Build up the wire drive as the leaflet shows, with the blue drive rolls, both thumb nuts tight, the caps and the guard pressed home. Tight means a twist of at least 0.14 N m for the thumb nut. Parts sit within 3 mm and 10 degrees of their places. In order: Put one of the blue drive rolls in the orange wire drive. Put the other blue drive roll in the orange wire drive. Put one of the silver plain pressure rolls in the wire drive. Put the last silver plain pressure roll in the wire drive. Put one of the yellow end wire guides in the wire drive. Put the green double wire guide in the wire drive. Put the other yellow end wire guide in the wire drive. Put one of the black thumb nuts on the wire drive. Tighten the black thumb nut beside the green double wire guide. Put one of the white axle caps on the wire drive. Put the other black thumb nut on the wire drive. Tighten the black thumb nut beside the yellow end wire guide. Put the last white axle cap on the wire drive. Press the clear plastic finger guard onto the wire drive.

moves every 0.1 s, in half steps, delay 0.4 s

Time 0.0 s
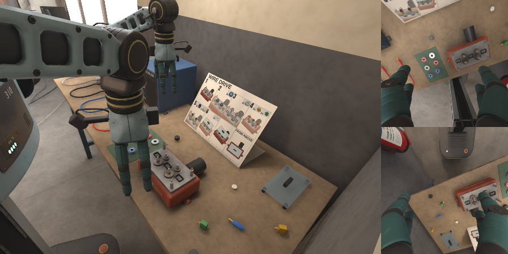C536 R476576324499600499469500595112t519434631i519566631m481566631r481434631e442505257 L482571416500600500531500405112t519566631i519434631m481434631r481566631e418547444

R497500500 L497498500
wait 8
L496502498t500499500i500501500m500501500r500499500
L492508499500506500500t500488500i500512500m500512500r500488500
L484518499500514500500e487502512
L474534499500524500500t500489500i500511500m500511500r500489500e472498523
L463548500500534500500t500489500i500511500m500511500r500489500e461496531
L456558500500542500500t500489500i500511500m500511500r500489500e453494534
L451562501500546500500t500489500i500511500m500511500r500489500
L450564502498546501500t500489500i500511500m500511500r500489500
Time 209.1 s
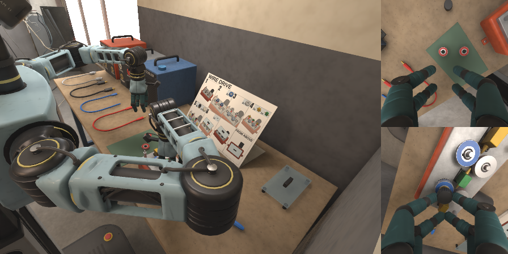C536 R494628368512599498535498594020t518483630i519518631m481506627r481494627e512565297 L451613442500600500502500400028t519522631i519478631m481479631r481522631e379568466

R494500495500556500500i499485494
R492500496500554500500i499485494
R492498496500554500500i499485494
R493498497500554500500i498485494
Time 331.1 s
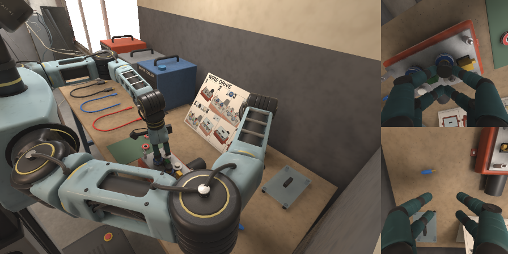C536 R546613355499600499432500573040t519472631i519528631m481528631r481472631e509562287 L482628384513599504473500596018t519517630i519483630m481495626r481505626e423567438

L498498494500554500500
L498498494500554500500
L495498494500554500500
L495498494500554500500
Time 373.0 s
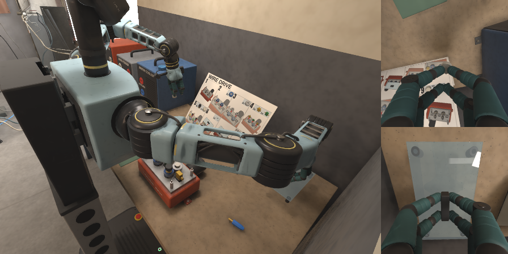C536 R604636376499600500435500576007t519489630i519513631m481513631r481489630e548570324 L490609473518598508460500592003t518512629i519493629m481493631r481504630e408541492

R490426507
R492434506
R494446505
R495462504
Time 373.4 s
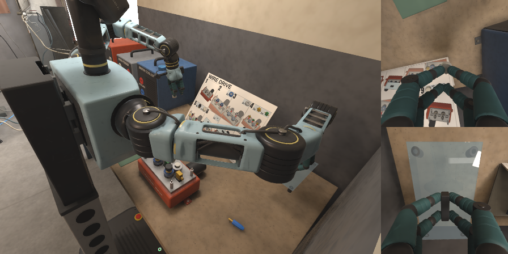C536 R603626378499600500435500576007t519489630i519513631m481513631r481489630e548567324 L490609473518598508460499592003t518512629i519493629m481493631r481504630e408540492

R496474501
hold
Ri500461472r500534476
hold
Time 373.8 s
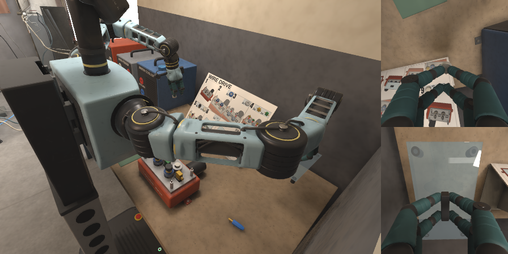C536 R602616379499600500435500576007t519489630i519513631m481513631r481489630e548563324 L490609473518598508460500592003t518512629i519493629m481493631r481504630e408540492

R497496500
hold
hold
B496500500
B486500500
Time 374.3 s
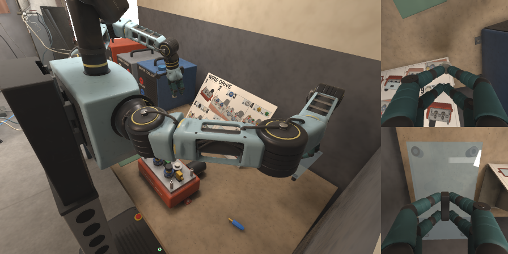C536 R602614379499600499435500576007t519489630i519513631m481513631r481489630e548563324 L490609473518598508460500592003t518512629i519493629m481493631r481504630e408540492

B472500501
B459500501
B449500501
B443500501
B441500501
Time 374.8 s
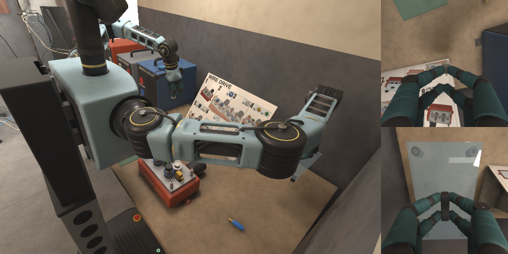C536 R600615377499600499435500576007t519489630i519513631m481513631r481489630e546563323 L488609472517598508460500592003t518512629i519493629m481493631r481504630e406540490

B444500501
B450500501
B460500501
B473500500
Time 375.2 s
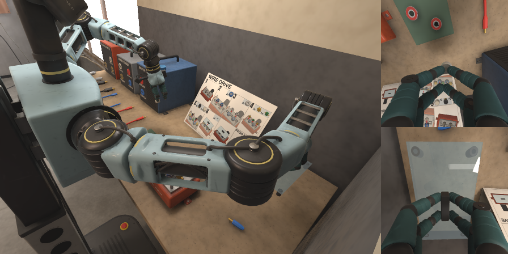C536 R579614360499600500435500576007t519489630i519513631m481513631r481489630e525563305 L467608453518598508460499592003t518512629i519493629m481493631r481504630e385540472

B488500500
hold
hold
Ri500461471r500534477
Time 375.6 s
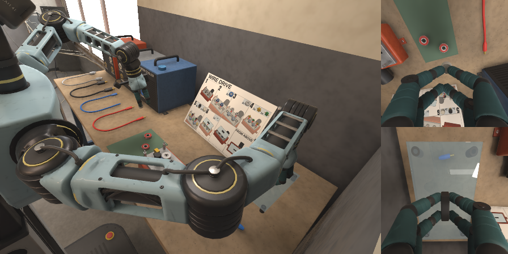C536 R565613348499600500435500576007t519489630i519513631m481513631r481489630e512563294 L453608442518598508460499592003t518512629i519493629m481493631r481504630e372541460

hold
hold
hold
hold
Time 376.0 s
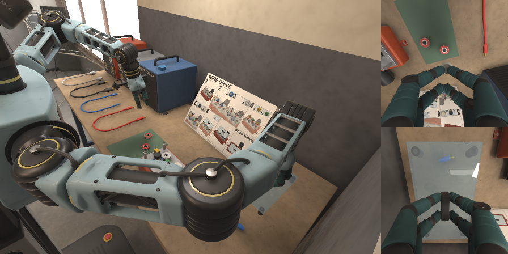C536 R566615349499600499434500575007t519489630i519513631m481513631r481489630e511563294 L454609443517598508460500592003t518512629i519493629m481493631r481504630e371541460

hold
hold
hold
L500500490500500500500
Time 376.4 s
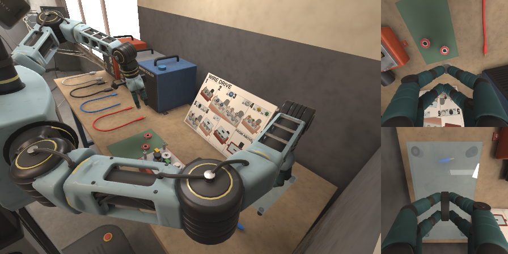C536 R565614348499600500434500576007t519489630i519513631m481512631r481489630e511563293 L453609442518598508460499592003t518512629i519493629m481493631r481504630e371540460

L509504481498500501500
L520506466498502504500
L529508455498502504500
L535508445498502504500
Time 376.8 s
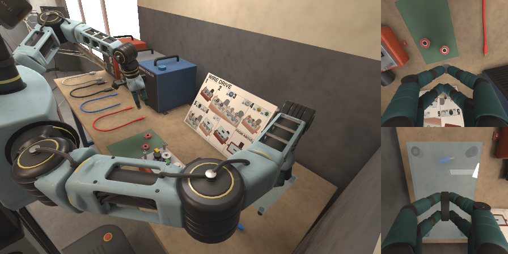C536 R565614348499600499434500576007t519489630i519513631m481512631r481489630e511563293 L453609442518598508460500592003t518512629i519493629m481493631r481504630e371540460

L539506442496502505500
L542506438
L542506435495502504500
L541506434495502504500
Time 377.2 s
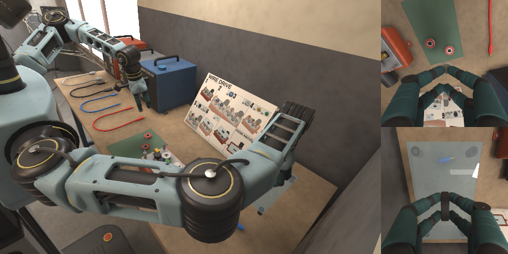C536 R566614348499600499434500576007t519489630i519513631m481512631r481489630e511563293 L457610435515599507460499592003t518512629i519493629m481493631r481504630e379539458

L539508435496502505500
L539508435496502505500
L538508436496502505500
L538510436
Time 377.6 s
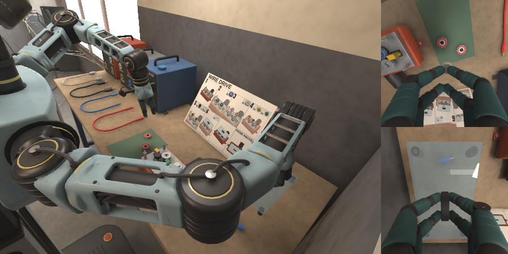C536 R566614348499600499434500576007t519489630i519513631m481512631r481489630e511563293 L465611425512599505461500592003t518512629i519493629m481493631r481504630e390538454

Rr500533478 L538510436495502504500
L540508436495502504500
L540508436495502504500
L542508438497502502500
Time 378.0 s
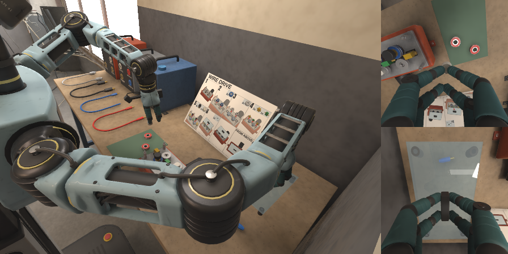C536 R566614348499600499434500576007t519489630i519513631m481512631r481489630e511563293 L471613415509600503462500593003t518512629i519493629m481493631r481504630e401539449

L540510439497502502500
L541512441498502504500
L542516442498502504500
L540526446
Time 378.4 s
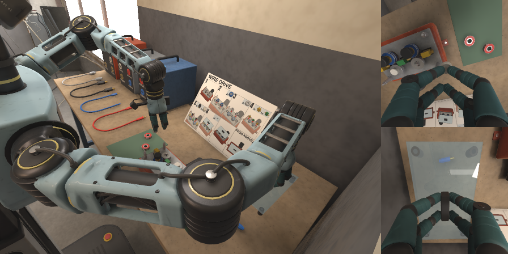C536 R566614348499600499434500576007t519489630i519513631m481512631r481489630e511563293 L478614404506600501463501593003t518512629i519493629m481493631r481504630e411541442

L536534454497500500500
L526540464
L515538477499500498500
L505530486
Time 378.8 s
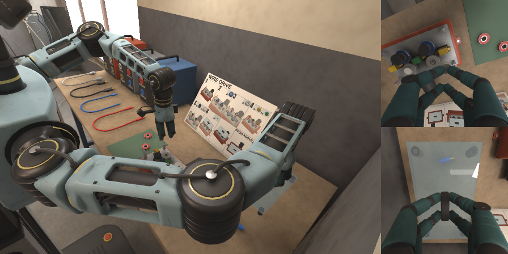C536 R566614348499600499434500576007t519489630i519513631m481512631r481489630e511563293 L485616396503600500464501593003t518512629i519493629m481493631r481504630e417544436

L501522494t500496499i500507497m500511495r500489495
L496514498t500499500i500502499m500507497r500493497
Ri500460470 Lt501500500i500501499m500505497r500495497
Lm500505498
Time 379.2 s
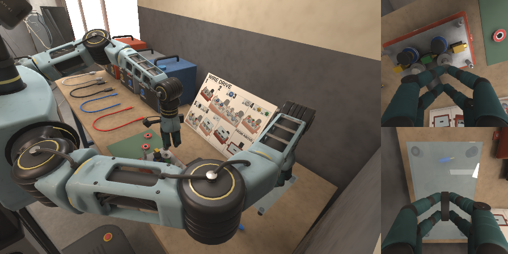C536 R566614348499600499434500576007t519489630i519513631m481512631r481489630e511563293 L490623390503600499464502593003t518512629i519493629m481493631r481504630e424549430

hold
Lm500506498r500494498
Lt499500500
hold
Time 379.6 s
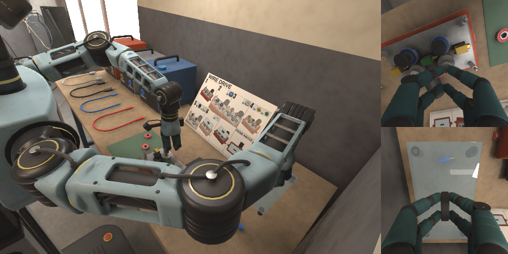C536 R566614348499600499434500576007t519489630i519513631m481512631r481489630e511563293 L490625390503600499464502593003t519512630i519493629m481493630r481505630e424550430

L498500501
L498502501
L497504500502500499500r500494497
L497506500503500500500
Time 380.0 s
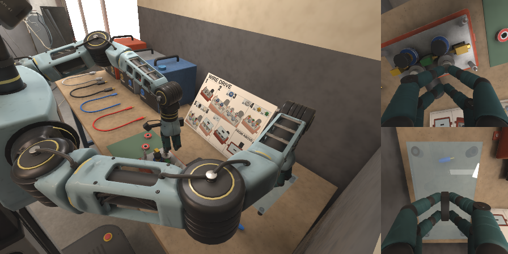C536 R566614348499600499434500576007t519489630i519513631m481512631r481489630e511563293 L489625390503600499464502593003t519513630i519493629m481493631r481505631e424550430

L497506500504500499500
L497506500
L496506498
L496504498
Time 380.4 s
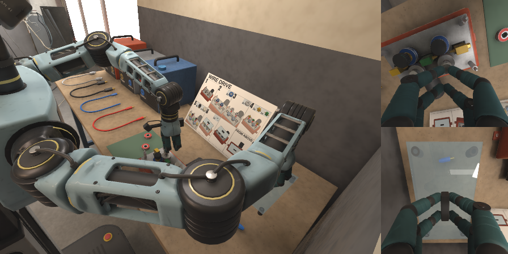C536 R566614348499600499434500576007t519489630i519513631m481512631r481489630e511563293 L490626390503600500464501593003t518513630i519493629m481492631r481505631e425550429

hold
L497502500
hold
hold
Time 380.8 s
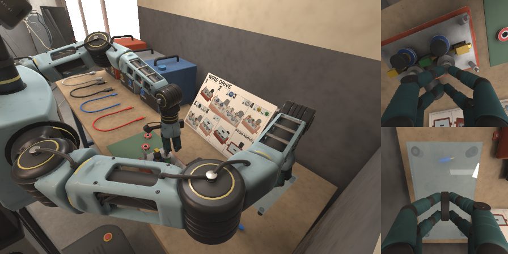C536 R566614348499600499434500576007t519489630i519513631m481512631r481489630e511563293 L490627390504600501464500593003t518513630i519493629m481492631r481505631e425550429

hold
Ri500460469r500533479
hold
L496498501
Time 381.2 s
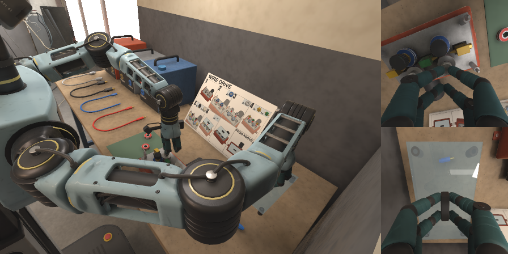C536 R566614348499600499434500576007t519489630i519513631m481512631r481489630e511563293 L490627390504600501464500593003t518513630i519493629m481492631r481505631e425550429

hold
hold
hold
L496500501
L496502501
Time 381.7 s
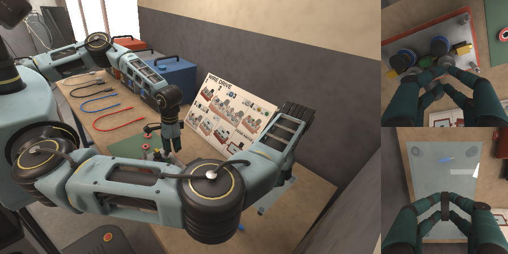C536 R566614348499600499434500576007t519489630i519512631m481512631r481489630e511563293 L490627390503600501464500593003t518513630i519493629m481492631r481505631e425550429

hold
L496504501
L496504498
L496504498
hold
L496502501
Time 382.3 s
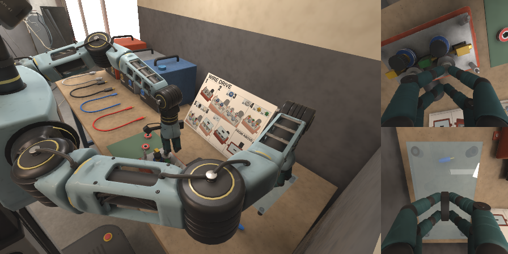C536 R566614348499600499434500576007t519489630i519512631m481512631r481489630e511563293 L490628390504600501464500593003t518513630i519493629m481492631r481505631e425551429

hold
hold
hold
L497500500
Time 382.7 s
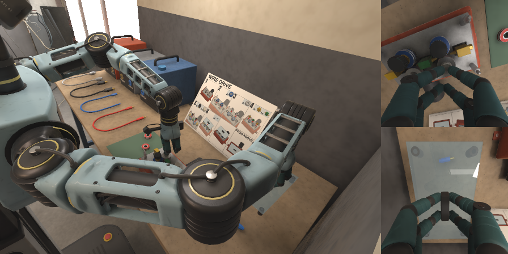C536 R566614348499600499434500576007t519489630i519512631m481512631r481489630e511563293 L489628390503600501464500593003t518513630i519493629m481492631r481505631e425551429

hold
L497502500
L496504501
hold
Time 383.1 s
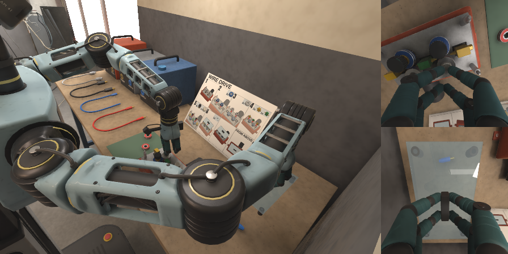C536 R566614348499600499434500576007t519489630i519512631m481512631r481489630e511563293 L489629390504600501464500593003t518513630i519493629m481492631r481505631e425551429

L496506501t500499500m500507497r500493497
Lt500498499i500503499m500508496r500492496
L496508501t500497499i500504498m500510495r500490495
L497510500t500496499i500506498m500511495r500489495
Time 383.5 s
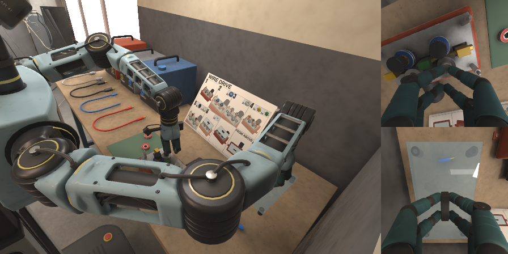C536 R565614348499600500434500576007t519489630i519512631m481512631r481489630e511563293 L489629390504600501464500593003t518513630i519493629m481492631r481505631e425551429

Lt500495498i500507497m500512494r500488494
Rt500525486i500460468m500464476r500532480 L494510499i500509496m500513493r500486493
L494510499502500499500
hold
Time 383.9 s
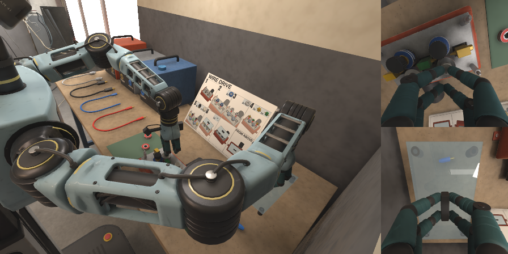C536 R565614348499600500434500576007t519489630i519512631m481512631r481489630e511563293 L489629390503600501464500593003t518512629i519493628m481493630r481505631e425551429

Lm500513494
hold
L496510501500500500500
hold
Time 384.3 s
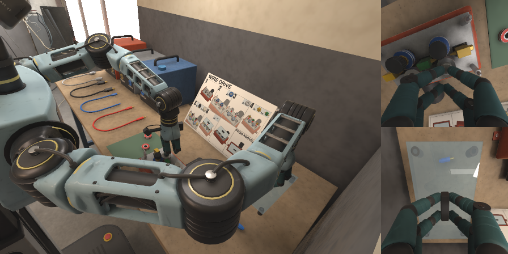C536 R565614348499600500434500576007t519489630i519512631m481512631r481489631e511563293 L489629390503600502464500593003t518513629i519493628m481493630r481504631e425551428

hold
hold
L496508501
L496504501
L496502501
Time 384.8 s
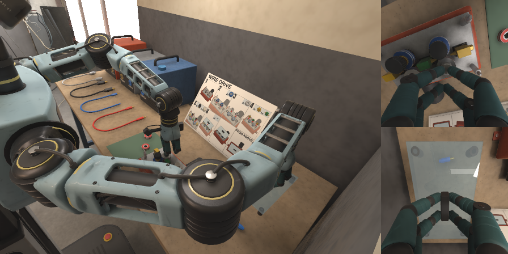C536 R565614348499600500434500576007t519489630i519512631m481512631r481489631e511563293 L489629390503600502464499593003t518513629i519493628m481493630r481504630e426551428

L496498501
hold
L496496501
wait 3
Li500507497m500511494r500489494
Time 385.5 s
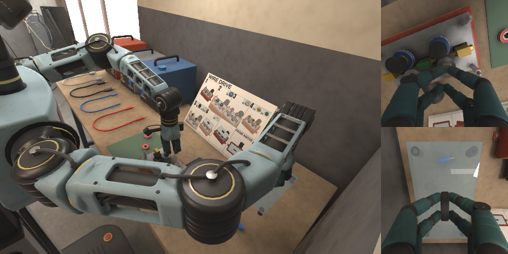C536 R566614348499600499434500576007t519489630i519512631m481512631r481489631e511563293 L489629390503600502464499593003t518512629i519493629m481493630r481504630e425551428

Lt501499500i500501500m500503498r500498498
Lt501503501i500493502m500494500r500509500
Lt500505502i500490503m500490501r500513501
Li500490502m500491501r500511501
Li500494501
Lt500501500
hold
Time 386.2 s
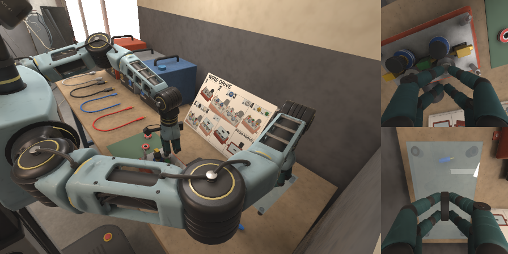C536 R565614348499600499434500576007t519489630i519512631m481512631r481489631e511563293 L489629390503600502464499593010t519515630i519489630m481489630r481510631e425551429

L496498501
hold
L497494500
L499488498
L499478498
L496468498
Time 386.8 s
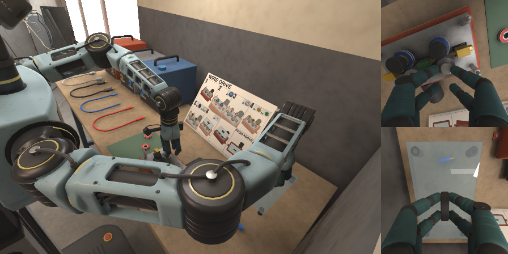C536 R566614348499600499434500576007t519489630i519512631m481512631r481489631e511563293 L489629390503600502464499593018t518517631i519483631m481483631r481517631e425551429

L496458501
L496452501
L496458501
L496472501
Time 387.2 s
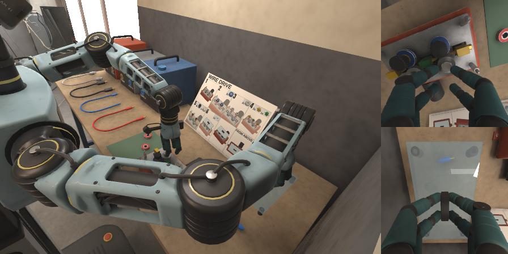C536 R566614348499600499434500576007t519489630i519512631m481512631r481489631e511563293 L489626390503600502464499593018t518517631i519483631m481483631r481517631e425550428

hold
hold
hold
hold
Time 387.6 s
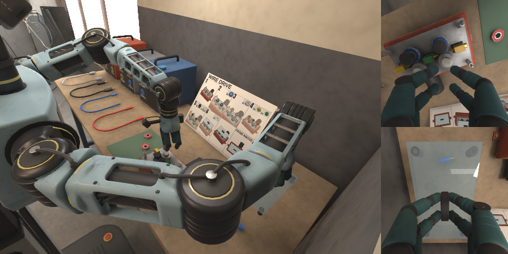C536 R565614348499600499434500576007t519489630i519512631m481512631r481489631e511563293 L489620390503600502464499593018t518517631i519483631m481483631r481517631e424547429

L489494508500504500500t500512500i500488500m500488500r500512500e494492505
L477490516499510498500t500524500i500476500m500476500r500524500
L465480530500518497500t500526500i500474500m500473500r500527500
L453474541500526497500
L448472550500534497500
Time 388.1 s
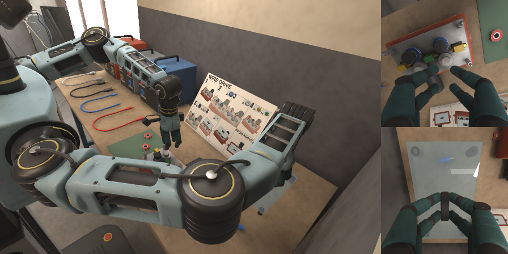C536 R566614348499600499434500576007t519489630i519512631m481512631r481489631e511563293 L489619390503600502464499593019t518518631i519482631m481483631r481517631e424547429

L444474553499538498500
L442480549499542498500i500498500
L441488545499542498500
L443496544500544497500
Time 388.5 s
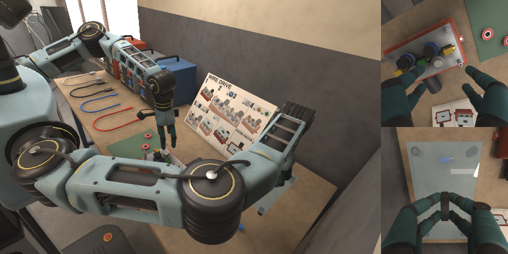C536 R565614348499600500434500576007t519489630i519512631m481512631r481489631e511563293 L483616396505600502476500597072t518545631i519457631m481456631r481544632e417542436

L444498543500544497500
L446500544499544498500
L447498546498544497500
L447498546498544497500
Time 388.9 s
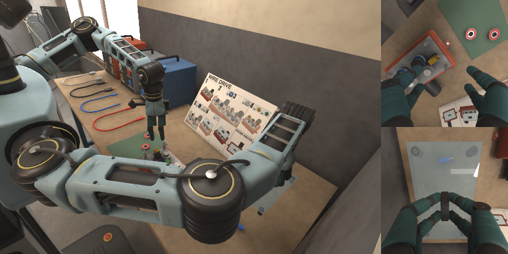C536 R566614348499600500434500576007t519489630i519512631m481512631r481489631e511563293 L475613402507600500496501600074t518545631i519455631m481455631r481545631e410541443

L447498546499544498500
L446500544500544497500
L446500541500544497500
L448502540499544498500
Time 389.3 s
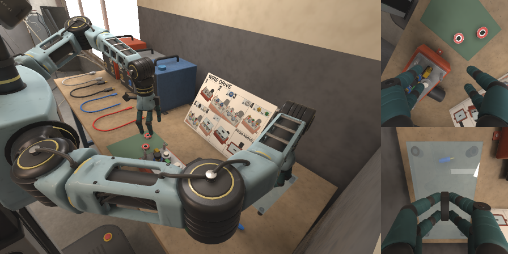C536 R566614348499600500434500576007t519489630i519512631m481512631r481489631e511563293 L466613410509600496524501597074t518545631i519455631m481454631r481545631e397543453

L449502542499544498500
L450502541499544498500
L451500538499542496500
Ri500459467r500532481 L455500533499538496500
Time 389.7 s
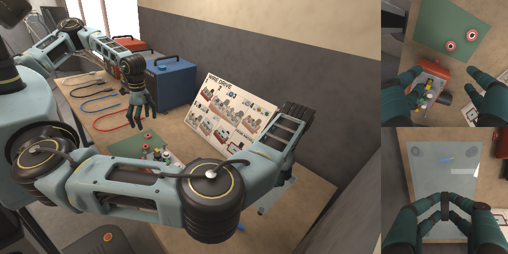C536 R565614348499600500434500576007t519489630i519512631m481512631r481489631e511563293 L458613417510599494548501588074t518545631i519455631m481454631r481545631e387546459

L458498528499532498500
L468498521500524500500
L479498515500516500500
L487498509
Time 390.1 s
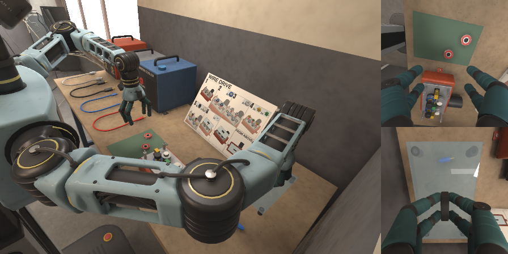C536 R565614348499600500434500576007t519489630i519512631m481512631r481489631e511563293 L450613423510599491567500574074t518545631i519455631m481454631r481545631e377549463

L492498503500504500500
hold
L497500500
hold
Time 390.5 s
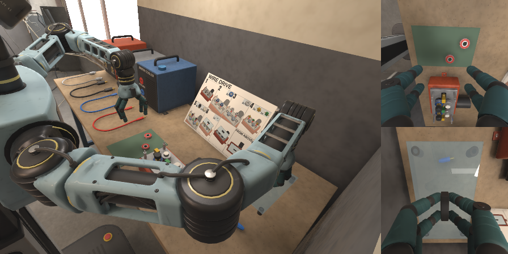C536 R565614348499600499434500576007t519489630i519512631m481512631r481488631e511563293 L446613426510599489575500566074t518545631i519455631m481454631r481545631e372551464

hold
R488498504500496500500
R477496506500490500500
R462498513500480500500
R447498516500472500500
R439498522500466500500
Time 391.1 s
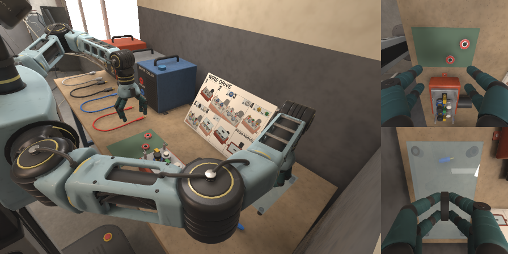C536 R565614348499600499434500575007t519489630i519512631m481512631r481488631e511563293 L446613426509599489575500566074t518545631i519455631m481454631r481545631e372551464

R436498524500464500500
R436496527500464500500
R437494526500464500500
R439492525501464502500
